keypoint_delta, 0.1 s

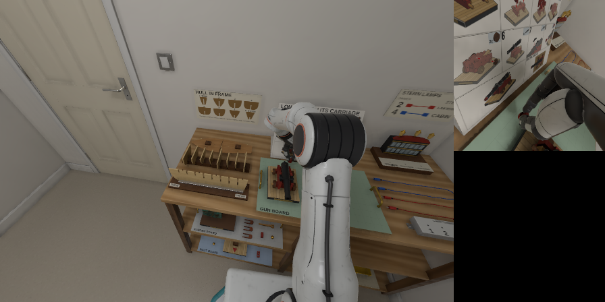R 333 681 654, 0 100 0, 99 0 11, 0, tips 21 51 176, 23 77 178, 9 64 89, -14 60 80, -31 60 72. Base. Camera 1538, 0 70 72, 100 0 0

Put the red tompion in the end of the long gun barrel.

R534497492501500504501500500t501509498i502491496m500499500r500500500l501500500 B500500500
